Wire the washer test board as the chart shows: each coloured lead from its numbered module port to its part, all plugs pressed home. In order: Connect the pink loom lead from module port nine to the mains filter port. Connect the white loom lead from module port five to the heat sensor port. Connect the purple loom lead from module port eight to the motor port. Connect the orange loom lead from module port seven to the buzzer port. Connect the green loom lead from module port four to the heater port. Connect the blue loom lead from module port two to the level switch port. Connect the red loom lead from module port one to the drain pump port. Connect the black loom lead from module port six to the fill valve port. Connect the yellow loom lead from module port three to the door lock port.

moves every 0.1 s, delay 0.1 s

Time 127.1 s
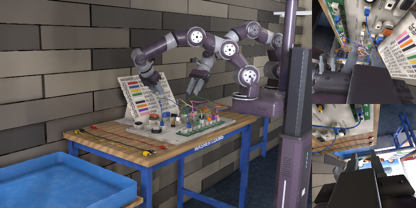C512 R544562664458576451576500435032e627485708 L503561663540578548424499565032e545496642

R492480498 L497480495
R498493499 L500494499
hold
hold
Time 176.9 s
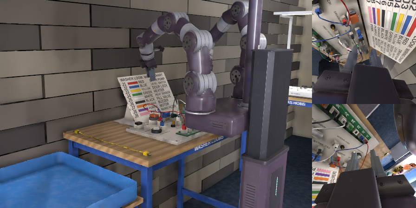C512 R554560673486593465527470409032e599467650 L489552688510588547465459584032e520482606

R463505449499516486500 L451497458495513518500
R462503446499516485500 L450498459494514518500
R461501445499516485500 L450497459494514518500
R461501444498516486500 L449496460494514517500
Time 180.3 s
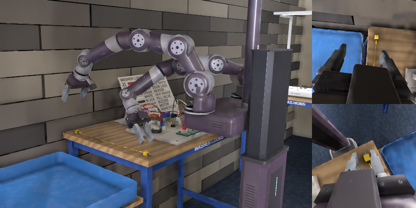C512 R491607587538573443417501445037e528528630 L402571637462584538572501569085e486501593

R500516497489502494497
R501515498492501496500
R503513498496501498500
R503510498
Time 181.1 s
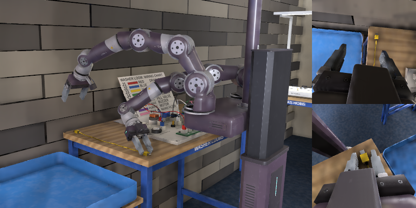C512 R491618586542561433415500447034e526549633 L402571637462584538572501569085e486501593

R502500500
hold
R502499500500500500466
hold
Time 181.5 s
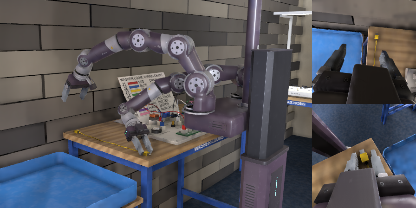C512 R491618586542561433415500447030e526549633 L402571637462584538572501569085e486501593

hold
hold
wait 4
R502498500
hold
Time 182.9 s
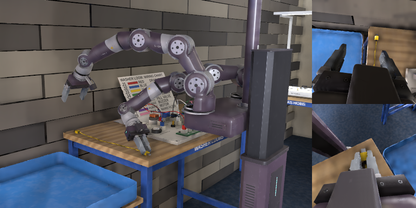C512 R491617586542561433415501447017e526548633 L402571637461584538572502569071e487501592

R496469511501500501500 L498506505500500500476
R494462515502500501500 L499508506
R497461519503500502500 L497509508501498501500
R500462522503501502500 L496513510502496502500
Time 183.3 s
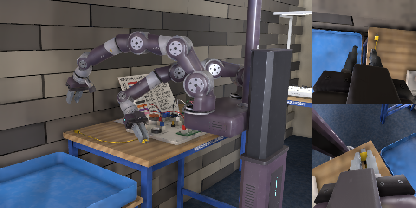C512 R488602593540564434415500448017e526532637 L400575639461584538571501570032e484504594

R505467527503501501500 L495517513502496503500
R508472532503500501500 L494522515503495503500
R511478535503500501500 L497525518503495503500
R513483536503500501500 L500527521502495503500
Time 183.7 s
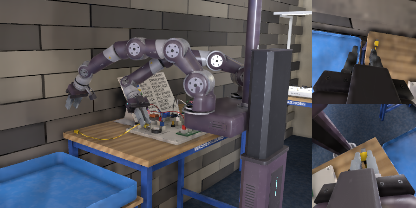C512 R490590604537567436414500449017e529520641 L398584645456582538567501575032e483509597

R516488537503500501500 L504526523502495503500
R518491537503500502500 L507525525503496503500
R517493532503500502500 L509524526503496503500
R514495526503500501500 L510523526502495503500
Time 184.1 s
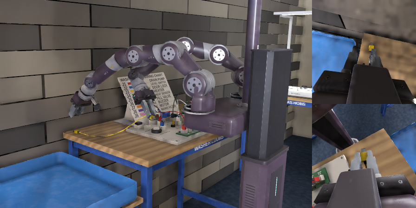C512 R498586621534571439413499450017e535506651 L400597657450578537561500580032e482519606

R508497515 L509519523502495503500
R504499505 L507514518503496503500
L505507510502497502500
hold
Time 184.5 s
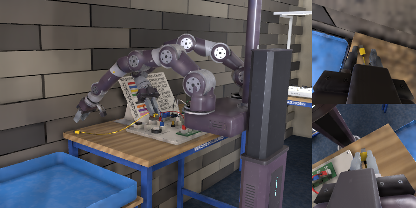C512 R500585625535572440413500450017e536505652 L402604664446576536555500583032e483523611

hold
hold
L498507501502500504505
L495514501505500508500
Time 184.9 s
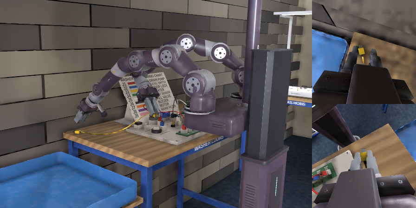C512 R500585625535572440413500450017e536505652 L402605665444574537555500583035e483524611

L496515500505499507500
L498511499503499505500
L500509500503500505500
L500508501503500505500
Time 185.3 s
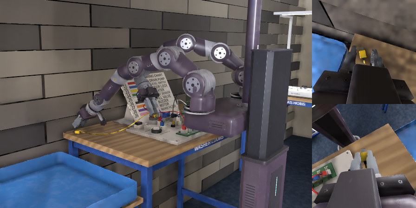C512 R500585625535572440413500450017e536505652 L400611665438567540554500584037e483529611

L501510501
L502512500
L501508500
L501505499
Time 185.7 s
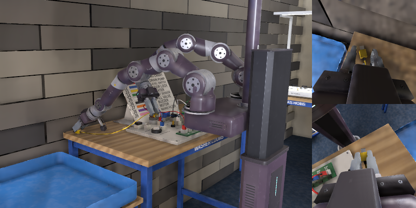C512 R500585625535572440413500450017e536505652 L400616665436564542554500584037e482535612

L501503499
L501502500
L501500500
L501499500
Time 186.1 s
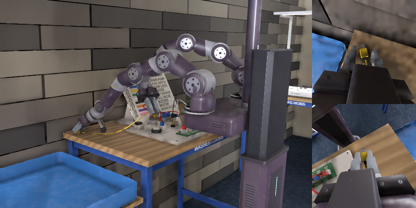C512 R500585625535572440413500450017e536505652 L400617665436564542554500584037e482536612

L501498500500500501463
hold
L502499500500500500500
hold
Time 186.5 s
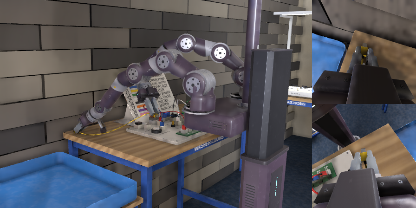C512 R500585625535572440413500450017e536505652 L400617665435564542554500584017e482536612

hold
hold
hold
hold
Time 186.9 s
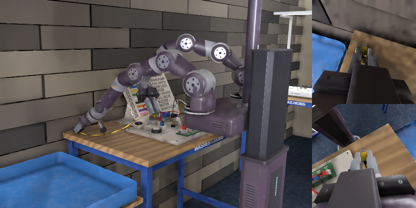C512 R500585625535572440413500450017e536505652 L400617665435564542554500584017e482536612

hold
hold
L501499500
R502497501 L502497499
R501489501 L503488498
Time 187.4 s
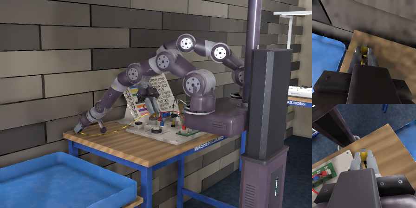C512 R500585625535572440413500450017e536504653 L400617665436564542554500584017e482536611

R501480501 L505477496
R501471501 L508467493
R502465502500499502500 L509460492501499499500
R502463504499494509500 L512457492504494494500
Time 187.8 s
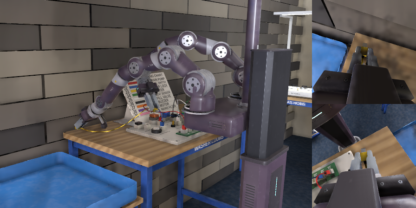C512 R499577625534572440413500450017e539500652 L401609663435564542554500584017e484527610

R504464508499489517500 L516458492507489489500
R511470513499487520500 L521460496509488486500
R519477517498487521500 L527463501510488485500
R523485521498487521500 L531465508510490485500
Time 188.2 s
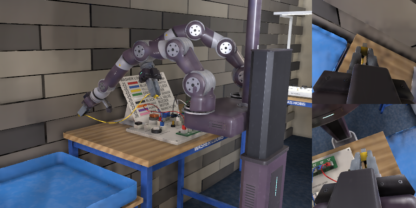C512 R502562629524579443425478438017e552484653 L409590660440570539539482590017e492506606

R526492524499487521500 L534467513510491485500
R527496524499486521500 L537471515510491484500
R528498524499486521500 L540475516509492483500
R529497524500487521500 L540477517509493483500
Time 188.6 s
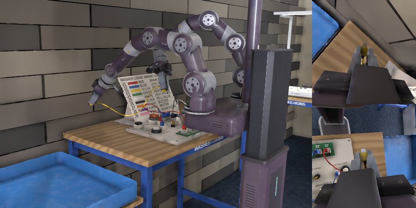C512 R512558638510583445446458427017e564476655 L422578664449575542522464591017e499497605

R530496523500487520500 L539478518509494483500
R529497522499487520500 L539477518509494483500
R527497523499486521500 L540477518509494482500
R527497523501486520500 L541479517508494481500
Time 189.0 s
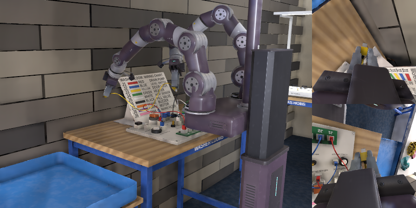C512 R524557648493583444478444420017e580471656 L439568671464581547502450587017e506489603

R528498523502486519500 L541480514507494481500
R528499522505484518500e518493500 L544481510506495480500e506495498
R528500521507484517500e517493498 L546483506505495479500e513489493
R528506521508484517500 L547487501504494479500e512487493
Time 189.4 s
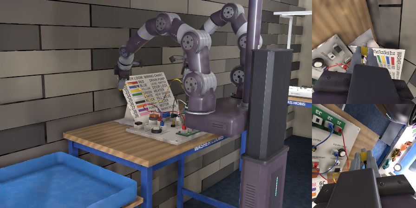C512 R538556659479581445517448417017e592467655 L459559677486583553476445580017e514483601

R527513520509484517500 L547493498503494477500
R522521518509484516500 L546502496500494475500
R517528515509484516500 L543513494498494473500
R511532510509484517500e495508517 L533526494496491472500
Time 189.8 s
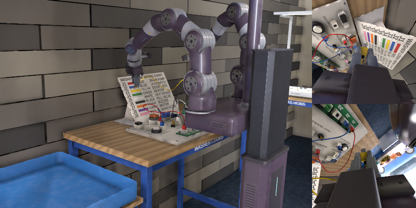C512 R548562667472581449545465418017e595469656 L477558675505584554454454576017e517480599

R506534506509484517500e493510519 L522536495494488473500
R501535503509484517500e491514522 L513542498494486476500
R498535501509486516500e490519521 L506543500494486480500e489514508
R498535499506492510500 L502542499496491486500
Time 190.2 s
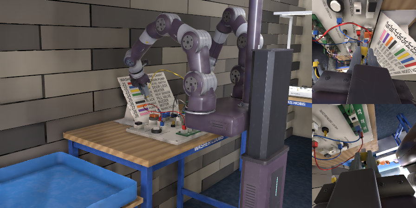C512 R551577670463579452570490430017e592474665 L487573674529581550428484568017e511487604

R500535499 L501542496499498492500
R502534499 L501539496501502496500
R503531498500500500500 L502534498501502497500
R502525498 L503529499501501497500
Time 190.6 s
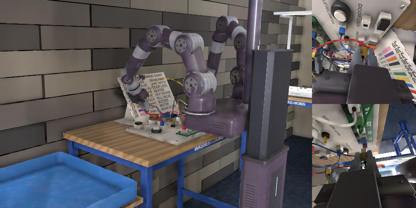C512 R550594670459578452576500435017e586486677 L488593673539578549423498564017e500501611

R501520498 L502523499501501497500
R501511499 L501512498
L501503498
hold
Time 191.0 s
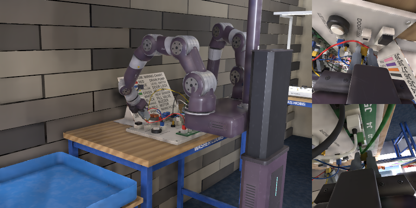C512 R550601670459578452576500435017e584490680 L488602673543576549424501565017e498506613

hold
R500499499
hold
R499499499
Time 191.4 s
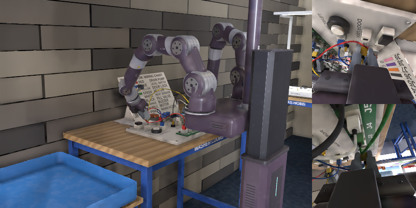C512 R551601669459578453576500435017e584490680 L489601673542576549424500565017e498506613

R498499498 L500500499
hold
L500499499
hold
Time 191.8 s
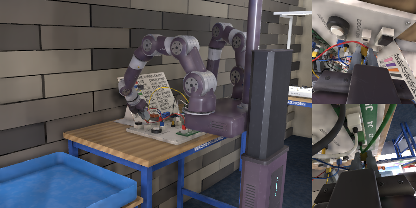C512 R550601669459578453576500435017e584490679 L488602673542576549424500565017e498506613

hold
R501501499 L501501499
R501505500 L501504498
R501509501501500500500 L501508499
R501511501 L501511499
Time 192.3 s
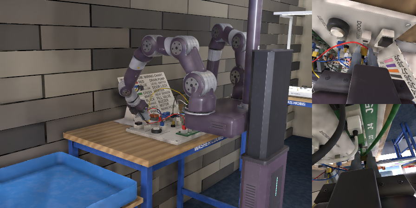C512 R550604669459578453576500435017e583492681 L488604672542576549424500565017e497508613

R501512500 L501512499
R501512499 L501513499
R501512500 L501512499
R501511500 L501509499
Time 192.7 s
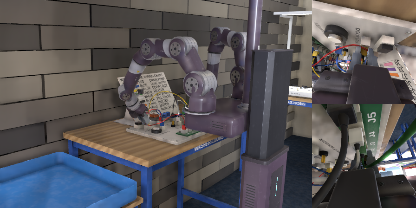C512 R550608669459578453576501435017e582495683 L488607672543575550424500565017e496510614

L502508499
R501505500
hold
hold
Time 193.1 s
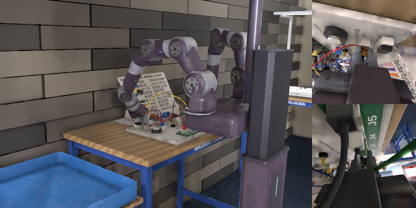C512 R550609670458577452576501435017e582497684 L488608672543575551424499565017e496511614

hold
hold
hold
hold
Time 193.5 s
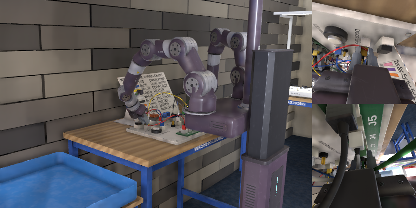C512 R550609670458577452576501435017e582497684 L488608672543575551424499565017e496511614

hold
R501504500
R501502500 L502504500
R501499500501500499515 L503500500498500501515
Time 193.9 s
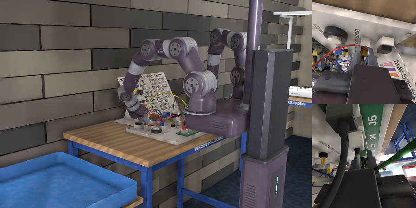C512 R550609670458578453576501435017e582497684 L488608672543575551424500565017e496511614

R501498500501500499509 L503500500499500501509
hold
hold
R502498499 L500497498
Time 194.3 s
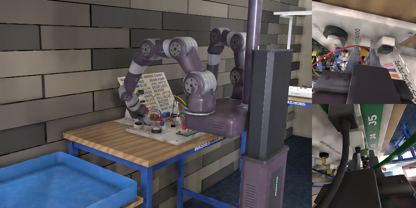C512 R550608670459578453576500435026e582496683 L489608673542576550424500565026e496510614

R504490502 L497490495499500501500
R506480505 L494481491499500503500
R506472505 L493472491499499504500
R504465504 L493466494499498504500
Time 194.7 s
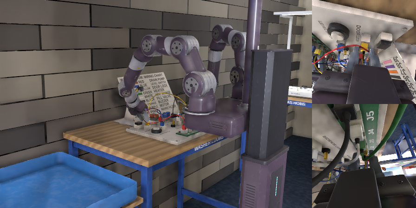C512 R552601672459578454575501434026e586490680 L486600670539578550423497564026e498504611

R502460502 L495461496499499504500
R501458502 L497459498499499504500
R501458500499499500500 L498457500499498504500
R501459498499499500534 L499457500500497504534
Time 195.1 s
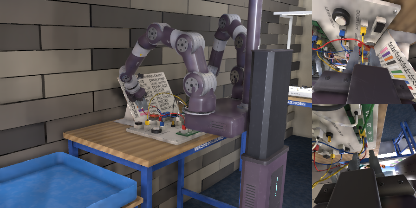C512 R553583673459579454576501435026e592477669 L484583669532581550422493562026e505491606

R502458500e511476480 L498459499501497505500e510487493
R503457503 L497462498501497505500
R504461507 L494465494501497506500
R506468510 L492469491501497505500
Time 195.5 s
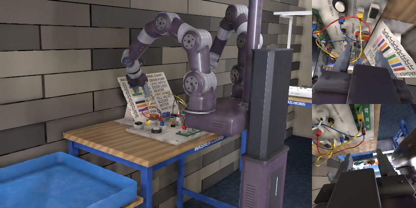C512 R554565674459579454576501435060e597469660 L483566668523582552420486558060e513482599

R508476511 L490475489500497504500
R508483509 L491483489500497504500
R505491506 L495491493
hold
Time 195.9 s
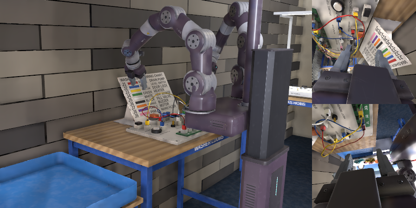C512 R557557679459578453576500435060e599467657 L479558664517583554418481554060e516478594

hold
L500500500
hold
hold
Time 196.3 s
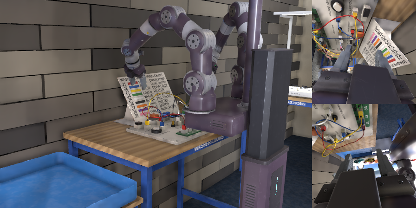C512 R557557679459578453576500435060e599467658 L479558665517583554418481555060e516478594

hold
hold
hold
hold
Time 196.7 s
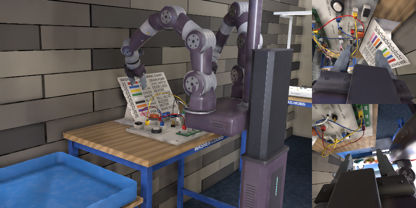C512 R557557679459578453576500435060e599467658 L479558665517583554418481555060e516478594

hold
hold
hold
hold
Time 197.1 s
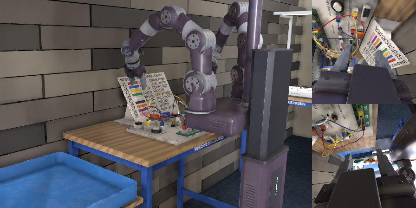C512 R557557679459578453576500435060e599467658 L479558665517583554418481555060e516478594

done
